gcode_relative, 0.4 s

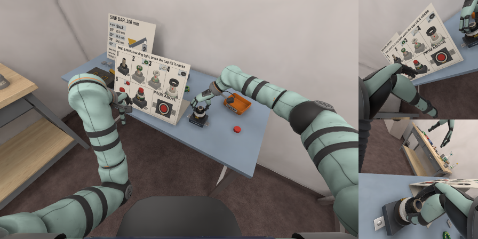R 549 -104 949, 1 1 -100, 1 100 1, 36, tips 13 15 104, 18 64 105, 3 63 105. L 433 193 1064, 0 0 -100, -100 0 0, 81, tips 13 10 103, 18 -89 104, 3 -90 105. Base. Head 0 50. Camera 92 -1 1463, 61 0 -79, 0 -100 0

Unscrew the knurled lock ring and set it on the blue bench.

T1 G91 G1 X-0.1 Y0.3 Z1.8 A0.0 B0.0 C13.3 S21.3
